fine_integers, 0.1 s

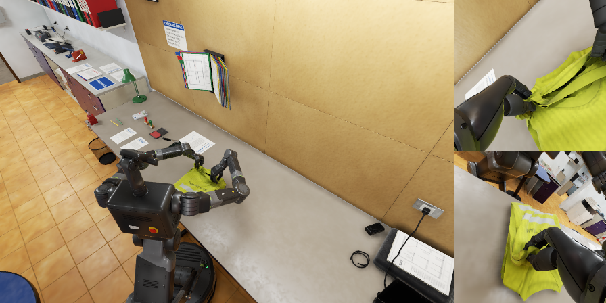R 440 -256 97, -4 6 -100, -54 84 7, 0, tips 13 47 122, 26 55 125, 3 60 127, -13 52 122, -27 53 109. L 560 -89 95, -18 12 -98, -79 57 21, 2, tips 13 -42 126, 20 -58 126, 4 -58 127, -12 -48 121, -28 -51 110. Base. Camera -596 -562 1359, 72 15 -68, 16 -99 -6
44045,-25606,9695,8756,-29935,-1100,0,1327,4742,12154,2633,5520,12545,283,6013,12665,-1276,5190,12230,-2747,5261,10894,55999,-8923,9496,13777,-26952,-2890,164,1302,-4150,12566,2040,-5818,12622,436,-5811,12691,-1201,-4821,12087,-2765,-5127,10960,0,0,0

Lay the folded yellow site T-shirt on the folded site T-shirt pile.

45313,-26567,8654,8520,-30088,-1081,0,2048,7658,10370,1914,3569,11559,455,4442,11950,-1231,5098,12184,-2737,5255,10894,56982,-9679,8357,14046,-26879,-2837,0,2148,-8753,10035,1956,-3399,11536,486,-4273,11952,-1116,-4489,11940,-2764,-5123,10961,8,-1,-1
